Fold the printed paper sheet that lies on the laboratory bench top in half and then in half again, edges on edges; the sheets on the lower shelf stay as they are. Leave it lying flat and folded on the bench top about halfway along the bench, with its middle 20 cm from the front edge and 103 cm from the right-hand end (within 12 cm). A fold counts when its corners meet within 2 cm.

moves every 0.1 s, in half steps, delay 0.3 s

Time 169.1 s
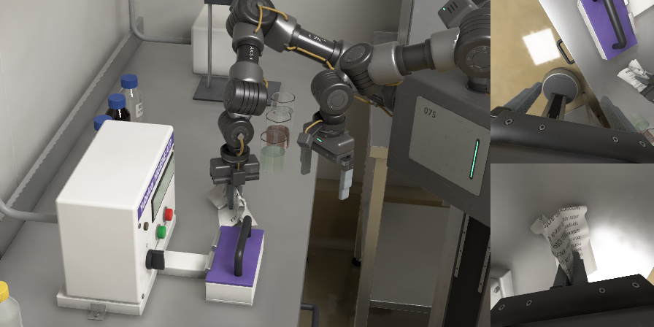C531 R503777664500600500597500524007e511677718 L551731617500600500440500580110e617642602

R500476500
R500452500
R502438500
R502440500
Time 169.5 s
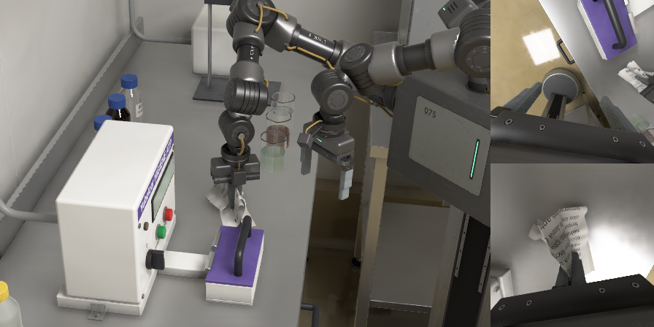C531 R504777664500600500597500524002e512676718 L551731617500600500440500580110e617642602

R500462500
hold
hold
R500500498
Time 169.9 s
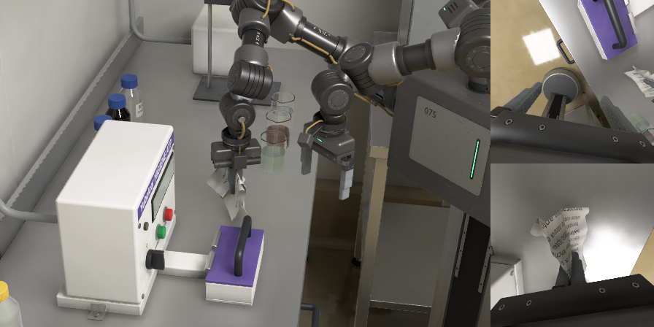C531 R504765664499600499597501524002e515670720 L551731617500600500440500580110e617642602

hold
R501498498499494504500
R501500498496482511500
R501502496494470518500
